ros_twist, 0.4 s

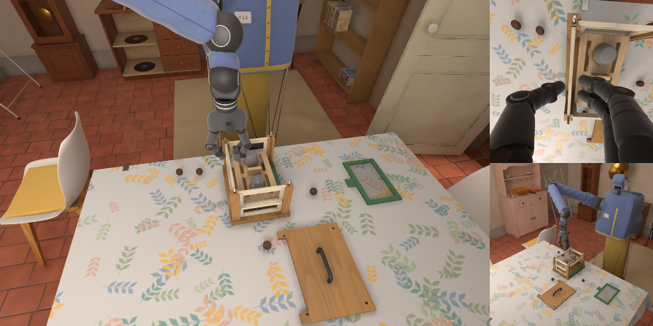R 712 -181 214, 0 0 -100, -1 100 0, 22, tips 0 -23 177, 15 21 178, -15 22 178. Base. Camera 1288 -224 785, -67 11 -73, 16 99 0

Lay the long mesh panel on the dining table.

twist: {linear: {x: 0.006, y: 0.001, z: -0.106}, angular: {x: 0.00, y: 0.00, z: 0.00}}
gripper: {position: 0.011}
thumb: {thumb_x: 0.000, thumb_y: 0.012, thumb_z: 0.000}
index: {index_x: 0.000, index_y: -0.013, index_z: -0.001}
middle: {middle_x: 0.000, middle_y: -0.018, middle_z: 0.000}
cmd_vel: {linear: {x: 0.000, y: 0.000}, angular: {z: 0.000}}
